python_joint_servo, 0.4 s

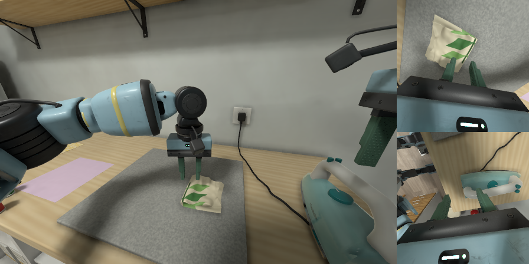R joints 164 34 -83 93 -57 113 -23, 467 -168 217, 0 0 -100, 100 0 0, 61. L joints 152 28 -95 88 109 -97 76, 564 138 73, 1 1 -100, -29 96 1, 32. Torso joints 204. Camera 266 26 320, 90 26 -34, 28 -96 0
right.servo_j([2.868, 0.600, -1.457, 1.631, -0.998, 1.964, -0.394])
right.gripper.move(0.061)
left.servo_j([2.653, 0.496, -1.662, 1.537, 1.907, -1.689, 1.335])
left.gripper.move(0.032)
torso.move(0.204)

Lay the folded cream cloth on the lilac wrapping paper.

right.servo_j([2.870, 0.599, -1.456, 1.629, -0.997, 1.966, -0.394])
left.servo_j([2.638, 0.530, -1.639, 1.559, 1.889, -1.705, 1.138])
